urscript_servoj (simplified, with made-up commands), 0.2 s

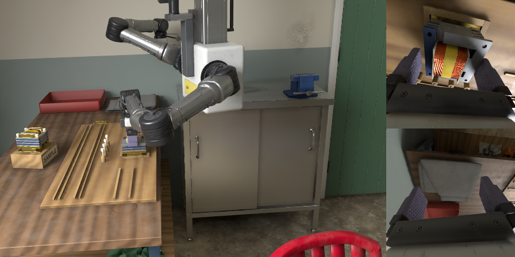R joints 115 29 69 119 67 86 29, 48 -622 283, 0 0 -100, 0 100 0, 94. L joints 75 32 -86 125 78 -90 77, 377 66 81, -2 -7 -100, 27 96 -8, 94. Torso joints 305. Base. Camera 682 1652 703, -32 -88 -35, -94 35 -2
right: servoj([2.0102, 0.5029, 1.2104, 2.0804, 1.1719, 1.4998, 0.5027])
right: rq_move(0)
left: servoj([1.3048, 0.5527, -1.5000, 2.1820, 1.3614, -1.5675, 1.3430])
left: rq_move(0)
set_torso([0.305])
set_base([0.000, 0.000, 0.0000])

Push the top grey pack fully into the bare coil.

left: servoj([1.3204, 0.5067, -1.5257, 2.1721, 1.3441, -1.6143, 1.3827])
set_base([0.000, 0.000, -0.0002])
